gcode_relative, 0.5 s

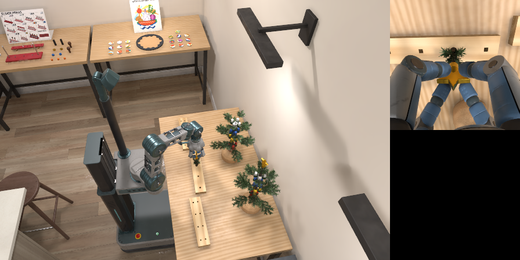R 423 42 162, 2 1 -100, 71 70 2, 24, tips 0 -21 157, 21 0 157, 0 22 157, -22 0 157. Base. Camera 303 -984 1665, 7 63 -77, 99 -12 -1

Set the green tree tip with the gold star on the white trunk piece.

G91 G1 X-0.2 Y-0.1 Z6.8 A0.0 B0.0 C0.0 S34.1
M100 (thumb) 0.0 -0.6 -0.1
M100 (index) 0.4 0.0 0.0
M100 (middle) 0.0 -0.3 -0.1
M100 (ring) 1.9 0.0 0.9
